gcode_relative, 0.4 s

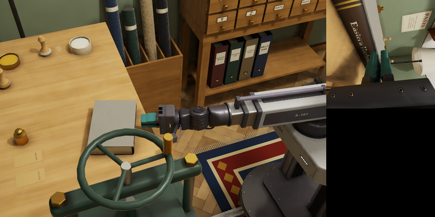R 662 -140 57, 94 -34 -5, 5 -2 100, 6. Base. Camera 897 675 1024, -24 -64 -73, -94 35 0

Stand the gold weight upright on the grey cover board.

G91 G1 X0.0 Y0.0 Z33.3 A0.0 B0.0 C0.0 S7.9
